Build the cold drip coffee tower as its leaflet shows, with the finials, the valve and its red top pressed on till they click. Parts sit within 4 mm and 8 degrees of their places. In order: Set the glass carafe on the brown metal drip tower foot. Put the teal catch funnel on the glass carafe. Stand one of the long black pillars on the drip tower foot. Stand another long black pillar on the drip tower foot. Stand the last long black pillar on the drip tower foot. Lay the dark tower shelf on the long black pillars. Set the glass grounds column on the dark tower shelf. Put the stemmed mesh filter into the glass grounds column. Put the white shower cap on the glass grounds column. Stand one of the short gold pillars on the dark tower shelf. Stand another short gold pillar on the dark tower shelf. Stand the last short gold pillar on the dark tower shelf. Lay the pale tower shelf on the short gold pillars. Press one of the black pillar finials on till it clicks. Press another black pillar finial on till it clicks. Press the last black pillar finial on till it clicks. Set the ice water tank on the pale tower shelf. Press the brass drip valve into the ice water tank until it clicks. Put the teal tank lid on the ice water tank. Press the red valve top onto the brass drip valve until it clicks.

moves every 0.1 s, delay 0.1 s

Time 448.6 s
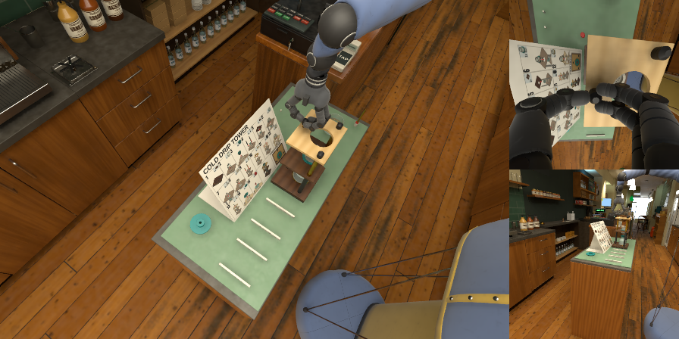C562 R556676391507600495582491443007t500483658i515512660m485512660e647549423

hold
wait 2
R501499499
hold
R500498499
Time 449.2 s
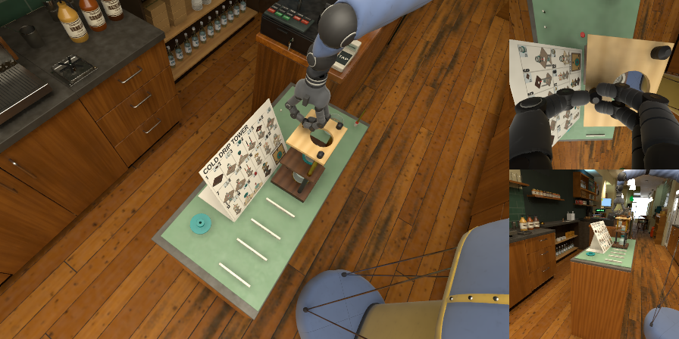C562 R556676391507600495582491443007t500483658i515512660m485512660e647549423

hold
hold
hold
R501501498
R501503498
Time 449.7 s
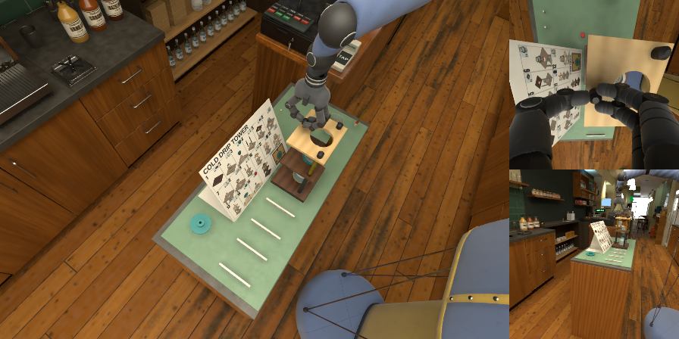C562 R556676391507600495582492443007t500483658i515512660m485512660e647549423

R500504498
R500503498
hold
R501500498
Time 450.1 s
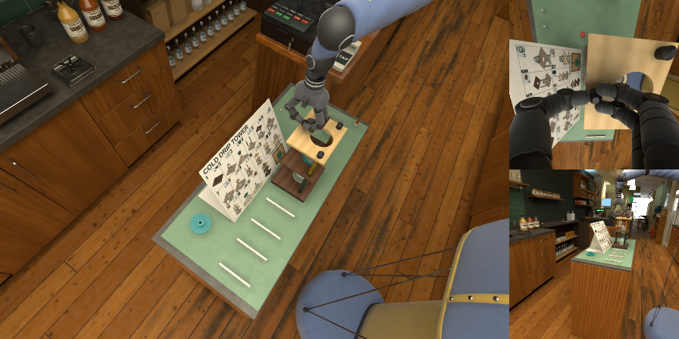C562 R556678391507600495582491443007t500483658i515512660m485512660e646550423

hold
hold
R500501498
R500504499
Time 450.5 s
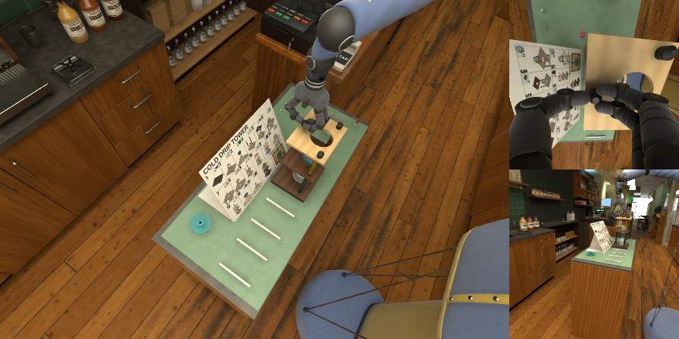C562 R556679391507600495582492443007t500483658i515512660m485512660e646550424

R500505499
R500504498
R501503498
hold
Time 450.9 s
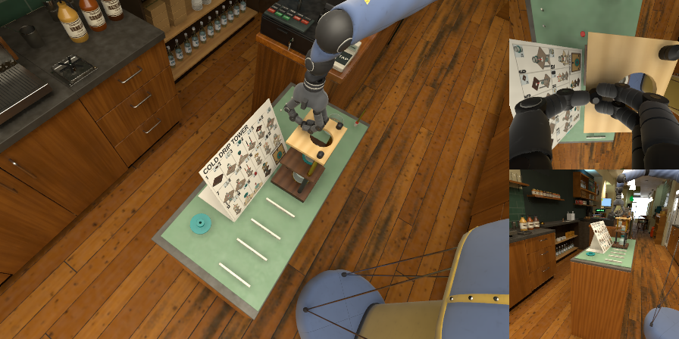C562 R556680391507600495582492443007t500483658i515513659m485512659e645552424

hold
hold
R501504499
hold
R501504498
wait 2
R501502499
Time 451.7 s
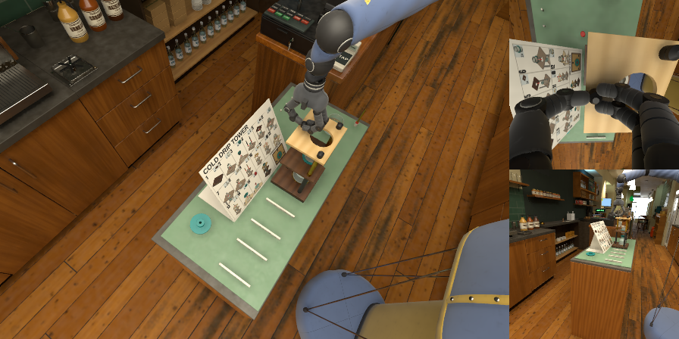C562 R556680391507600495582492443007t500483657i515513659m485512659e645552424

R501500498
R501498498
R501497498
R501497498
hold
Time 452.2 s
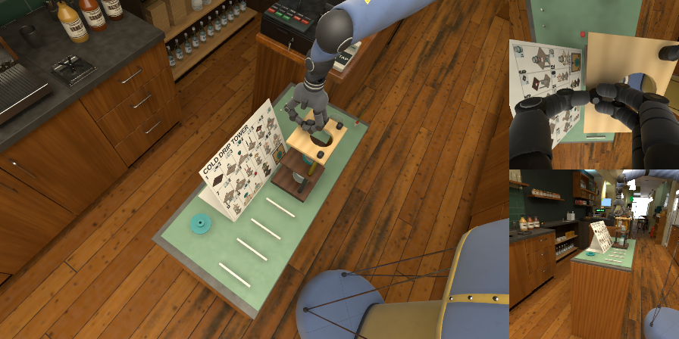C562 R556680391507600495582492443007t500483658i515513659m485512659e646552424

hold
R500498498
R500500498t500508497i500492496m500493497
Rt500503499i500497499m500497499
R501498499t500499500i500501500m500501500
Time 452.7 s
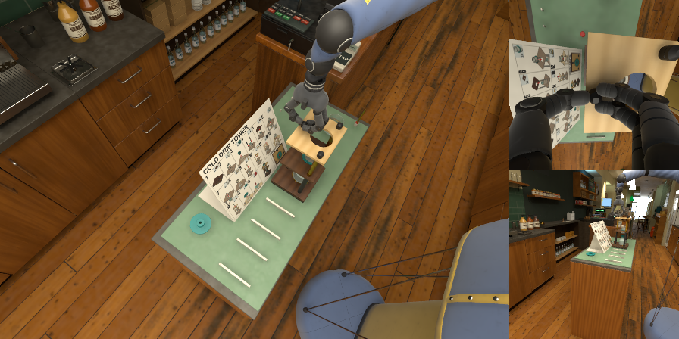C562 R556680391507600495582492443007t500483658i515513659m485512659e646552424

Rt500498500i500502500m500502500
Rt500497500i500503500m500503500
R500499498t500496500i500504500m500504500
Rt500488502i500513500m500514500
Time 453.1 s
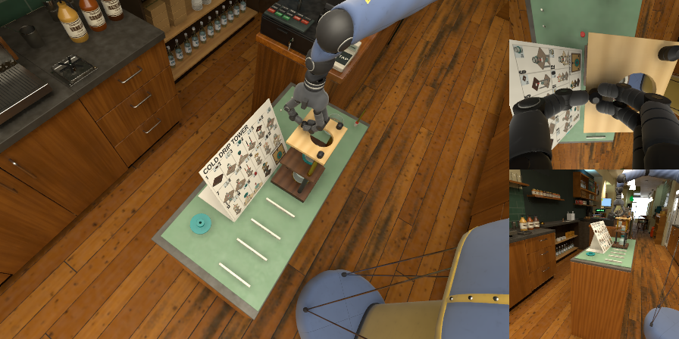C562 R556680391507600495582492443013t500480658i515515660m485515660e646552424

Rt500491501i500513500m500515500
Rt500495500i500509500m500509500
Rt500500499i500503500
Rm500499500
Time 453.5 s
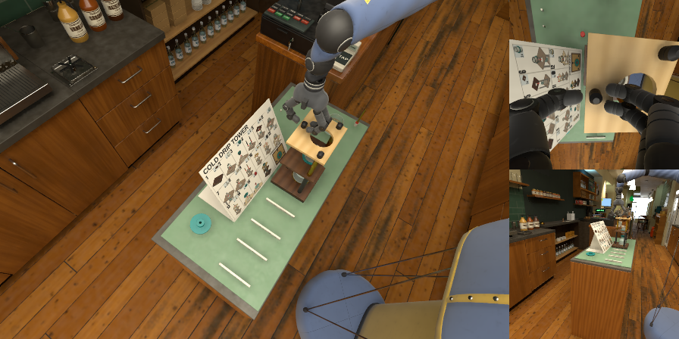C562 R556680391507600495582492443034t500471659i515527660m485528660e646552424

Rt500509500i500495500m500495500
Rt500507500
Rt500504500i500495500m500495500
Rt500501500i500495500m500495500
Rt500501500i500495500m500495500
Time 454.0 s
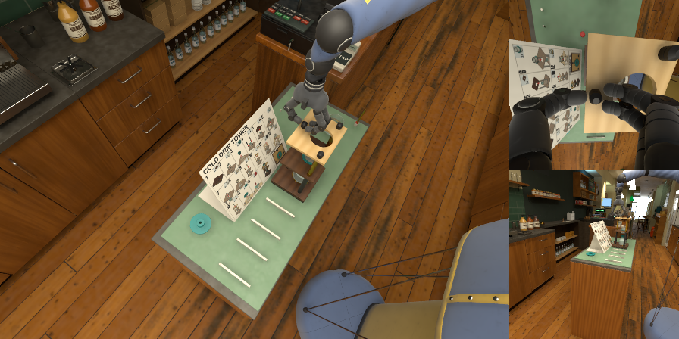C562 R556680391507600495582492443022t500478658i515523660m485523660e646552424

Rt500502500i500495500m500495500
Rt500503500i500495500m500495500
Rt500504500i500495500m500495500
Rt500504500i500495500m500495500
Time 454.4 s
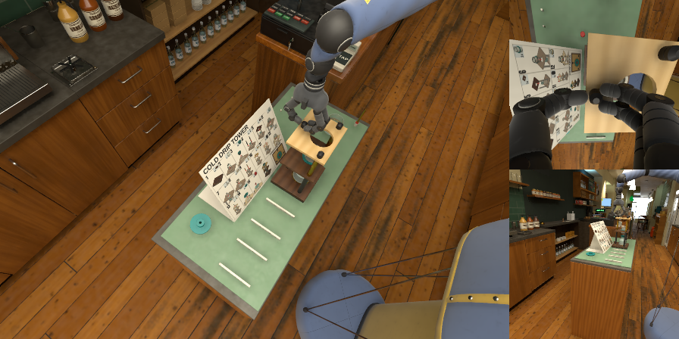C562 R556680391507600495582492443015t500479659i515517660m485517660e646552424

Rt500501500i500495500m500500501
Rt500500499i500499499m500499499
Rt500505496i500496497m500495497
Rt500509495i500494496m500493496
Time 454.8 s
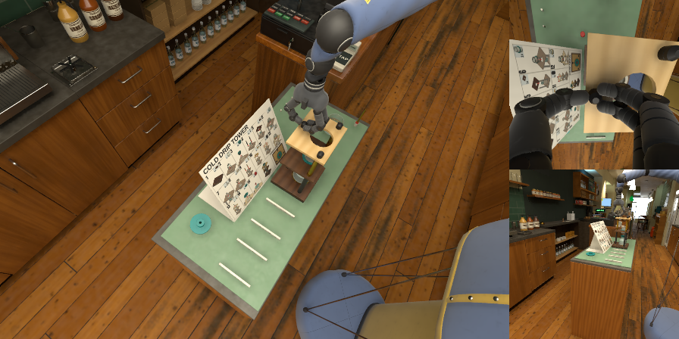C562 R556680391507600495582492443011t500481659i515514660m485515660e646552424

Rt500508496
Rt500508496i500494497m500493497
Rt500508496i500493497m500492497
hold
Rt500509496i500493497
R500500498t500510495i500493497m500492496e498500499
R500502498m500491496
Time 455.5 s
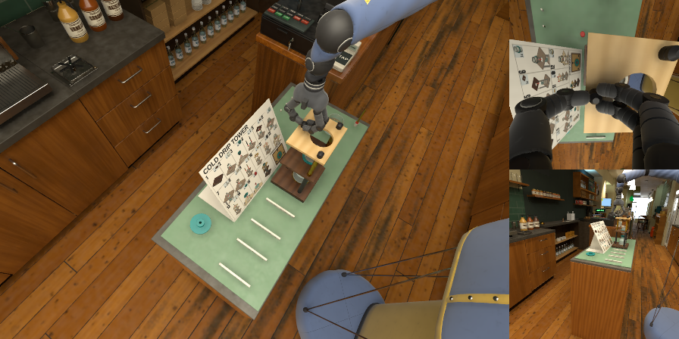C562 R556680391507600495582491443008t500483658i515513660m485514660e646552424

R501503498t500510495i500492496
Rt500511494i500491495m500490495
R501504499
hold
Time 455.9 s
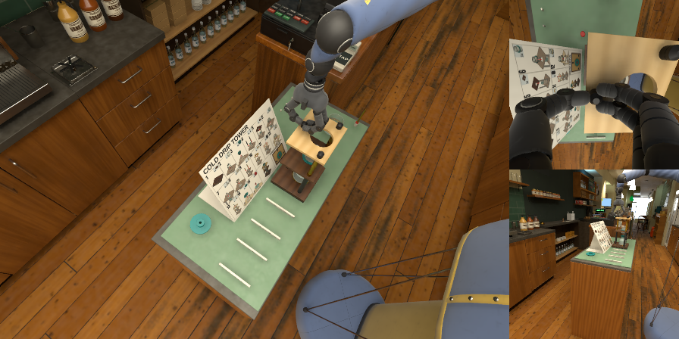C562 R556681391507600495582492443008t500483658i515513659m485514659e645551424

R501503498i500491496
hold
R501502498
R501501498
R501499498
R501497498
R501495498
hold
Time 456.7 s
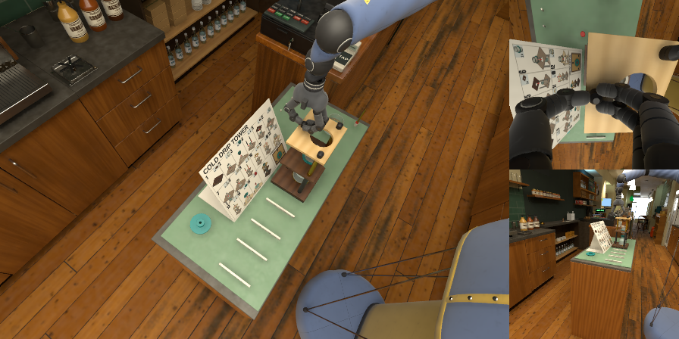C562 R556680391507600495582492443007t500483658i515513659m485514660e646551423

hold
hold
hold
R500500498
R501501498t500508496i500493497m500492496
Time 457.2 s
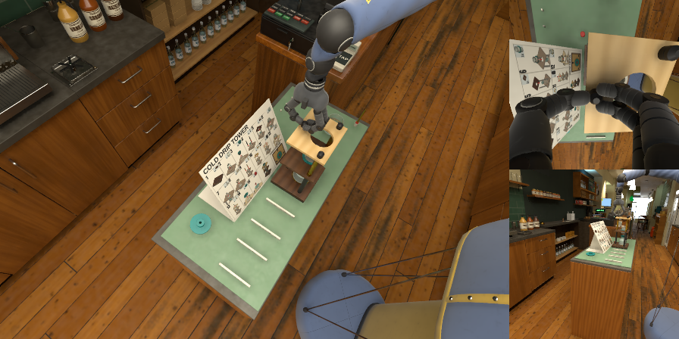C562 R556680391507600495582492443007t500483658i515513660m485514660e646551423

Rt500503499i500497499m500497499
R500498499t500499500i500501500m500501500
R500498499t500498500i500502500m500502500
Rt500497500i500503500m500504500
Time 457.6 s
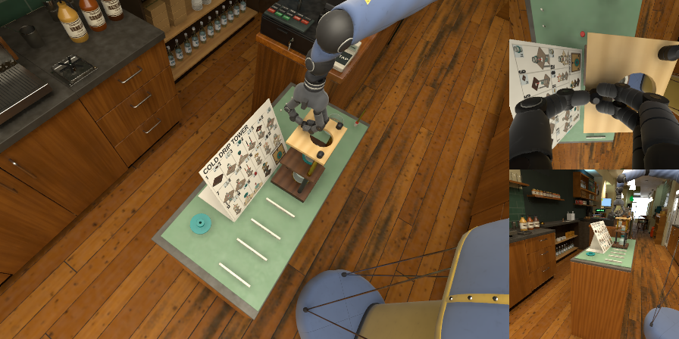C562 R556680391507600495582492443009t500482658i515513660m485514660e646551424

Rt500496500i500504500m500504500
Rt500490501i500513500m500512500
Rt500492500i500515499m500512499
Rt500495500i500509500m500508500
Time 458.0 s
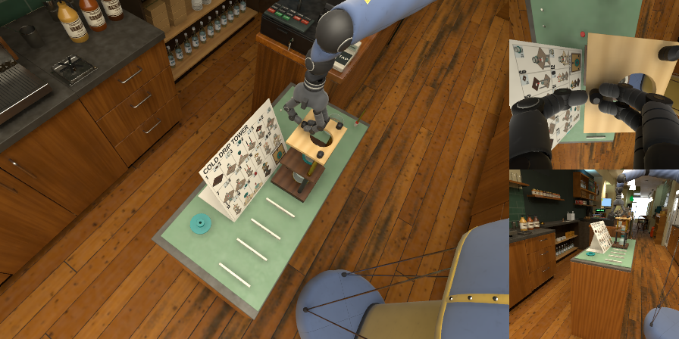C562 R556680391507600495582492443019t500477659i515519660m485520660e646551424

Ri500502500m500502500
R501495498
R501485498
R503474501t500499500i500501500m500501500
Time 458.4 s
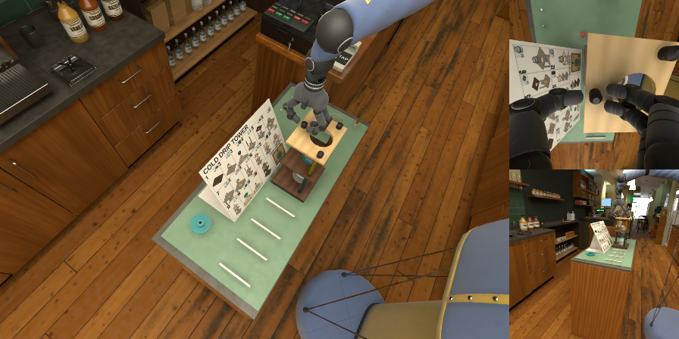C562 R556680391507600495582492443032t500472658i515527660m485527660e646551424

R509465507m500501500e518483500
R518467516t500494500i500506500m500506500e526484502
R529481527501500501500t500493500i500507500m500506500e537495508
R535499533e542507512
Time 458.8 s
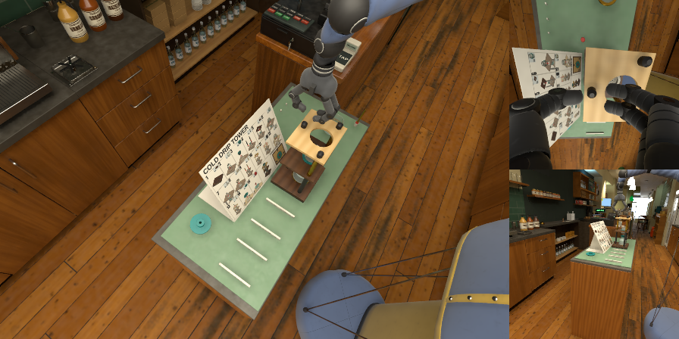C562 R561667395507600496582492443035t500470658i515528660m485528660e654544424

R537509536501501501500t500493506i500508507m500508507e542513512
R536513536t500494507i500507509m500508509e541515511
R536513535501500501500t500491513i500509513m500509513e540515509
R536513534502500501500t500497506i500504506m500504506e541516508
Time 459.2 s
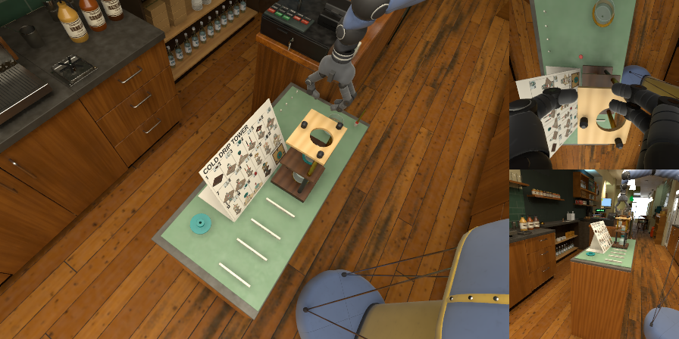C562 R577670411504600496582494443054t500461663i515538666m485538666e674548428

R536513533502500501500t500493509i500504507m500504507e540517507
R536513533t500497503i500502504e538516505
R536513534502500501500t500488505i500510505m500510505e538516503
R536514535t500500502i500502503m500503503
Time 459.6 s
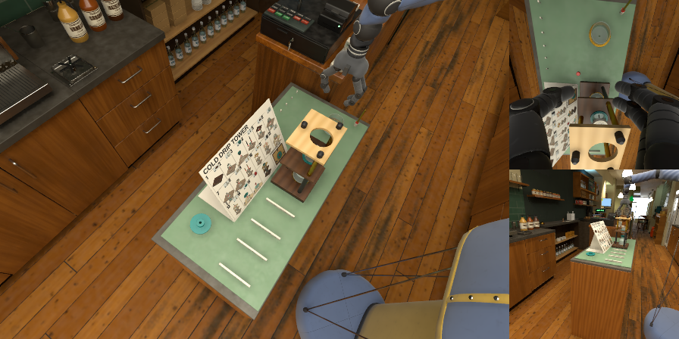C562 R593676427503600497582496443069t500454674i515545675m485545675e693554431

R535517534501500501500t500492502i500509502m500509502
R532522531501500501500t500489501i500512501m500512501
R528530527502501501500t500486500i500513500m500513500e524520501
R523537521e515517501
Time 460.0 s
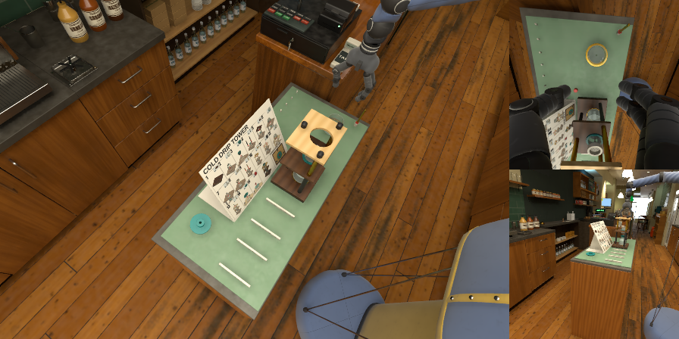C562 R609685442501600498582498443087t500445677i515554679m485555679e709563431

R516543514t500496500e506518502
R510549508e497520504
R504550503e490519505
R501549500501500501500e486518505
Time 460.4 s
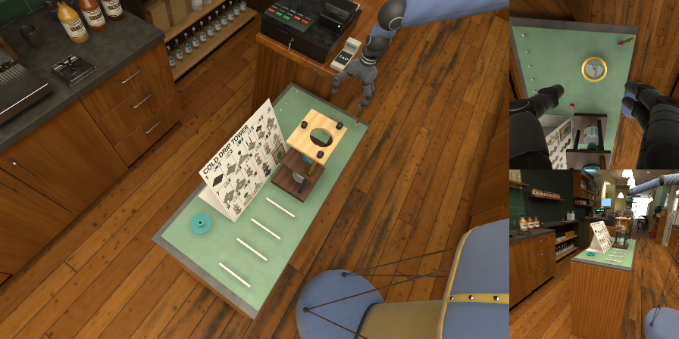C562 R617705450501600499582499442105t500436677i515563678m485563678e712571432

R500547498e486517504
R500539498e488517503
R500529498e494522503
R499517497e499520502
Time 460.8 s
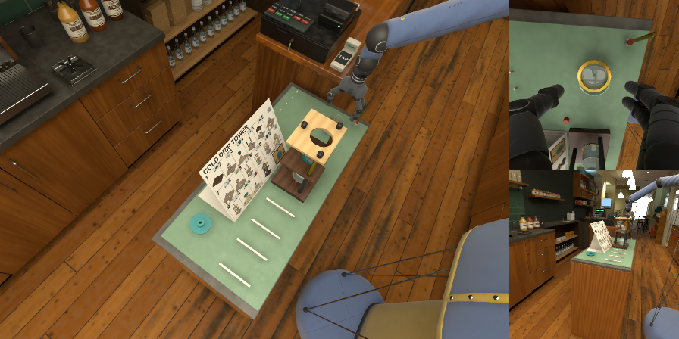C562 R618726451501600500582499442105t500436677i515563678m485563678e705578434

R500507498
hold
hold
hold
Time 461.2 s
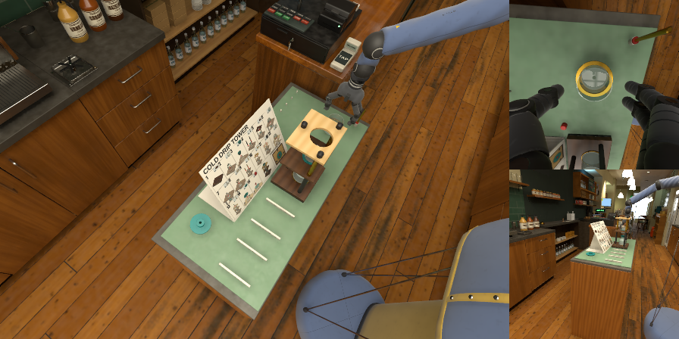C562 R617731451500600500582500442105t500436677i515563678m485563678e705583434

R499508498e499511501
R499517498500499500500e496522501
R499522499e498524502
R499521499
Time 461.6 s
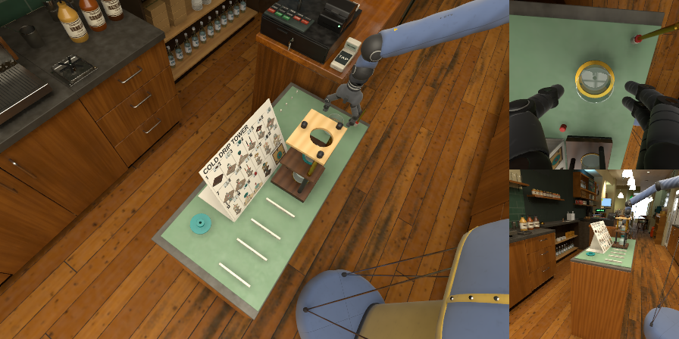C562 R617735450500600500582500443105t500436677i515563678m485563678e704587435

R500519498
R500516497
R501508498e507520498
hold
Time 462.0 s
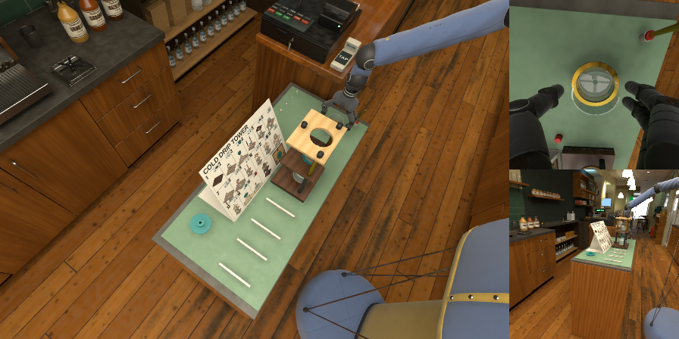C562 R617745450501600500582499443105t500436677i515563678m485563678e702593435

hold
Rt500507500i500496500m500496500
Rt500508500i500495500m500495500
Rt500506500i500495500
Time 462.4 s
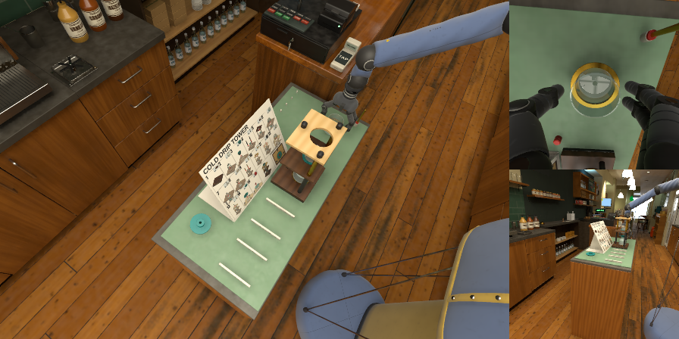C562 R617745450500600500582500443103t500437677i515562678m485563678e705597435

Rt500501500i500495500m500495500
Ri500495500m500495500
Rt500500499i500495500m500495500
Rt500502500i500495500m500495500
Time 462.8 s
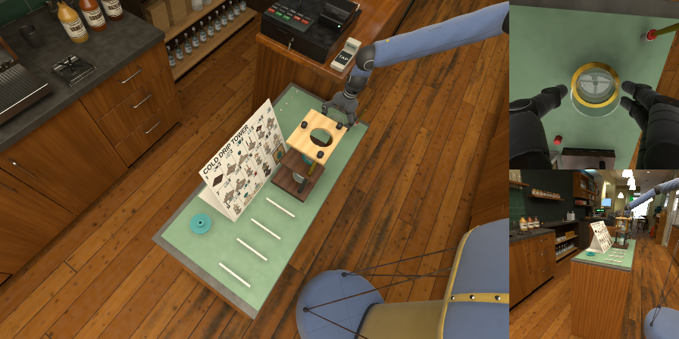C562 R617745450500600500582500443092t500442677i515556678m485557678e705597435

Rt500503500i500495500m500495500
Rt500504500i500495500m500495500
Rt500505500i500495500m500495500
Rt500505500i500495498m500495499
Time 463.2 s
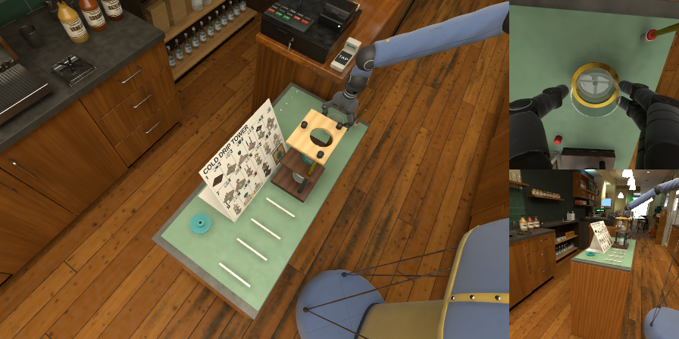C562 R617745450500600500582500443084t500445677i515550678m485551678e705597435

Rt500505500i500499500m500495497
Rt500505499i500501500m500500501
Rt500505497m500502501
Rt500501500i500497500m500498500
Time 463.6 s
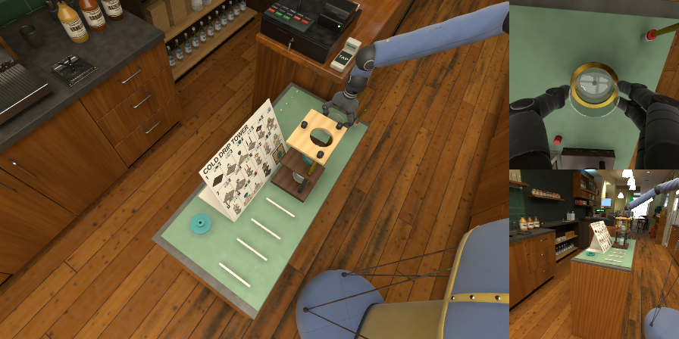C562 R617745450500600500582500443075t500450676i515548677m485547677e705597435

Rt500505500i500492499m500492498
Rt500510500i500488498m500488497
Rt500514499i500488499m500488498
Rt500515499
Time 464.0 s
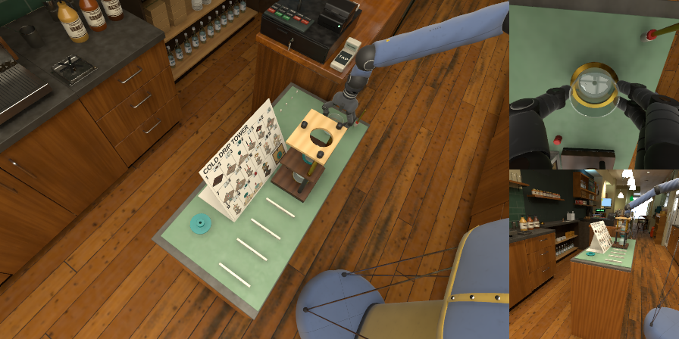C562 R617745450500600500582500443072t500452676i515546677m485546677e705596435

Rt500516498i500489496m500489496
Ri500488496
R500497499500500500500t500515498
R500491498
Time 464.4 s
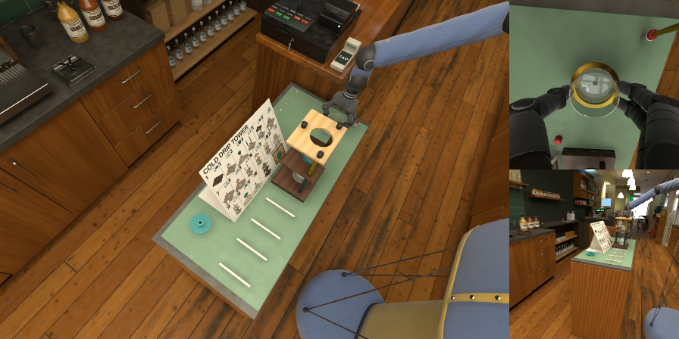C562 R617745451500600500582500443071t500452676i515546676m485545675e705597435

R500484498
R500480499
R500481498
R500488498
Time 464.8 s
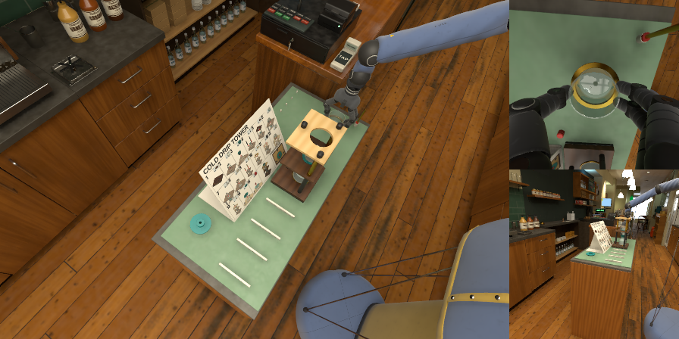C562 R617739451500600500582500443071t500452676i515546675m485545675e707595434

hold
R501498499
hold
R500496499
